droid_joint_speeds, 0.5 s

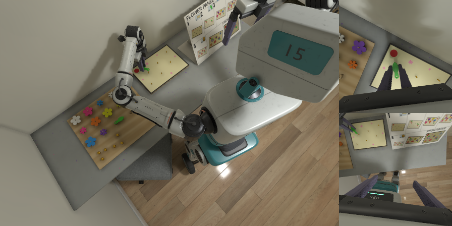R joints 140 25 -81 90 140 -115 81, 290 -93 373, 0 0 -100, 0 -100 0, 128. L joints 90 43 -79 77 -92 100 -95, 548 287 65, 0 0 -100, 77 -64 0, 22. Torso joints 383. Base. Camera -86 390 930, 33 -13 -94, -43 -90 -2

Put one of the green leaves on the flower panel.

[0.00, 0.00, 0.00, 0.00, 0.00, 0.00, 0.00, 0.00, -0.03, -0.03, -0.01, -0.04, -0.02, -0.03, -0.33, 0.90, 0.000, 0.000, 0.000, 0.000]
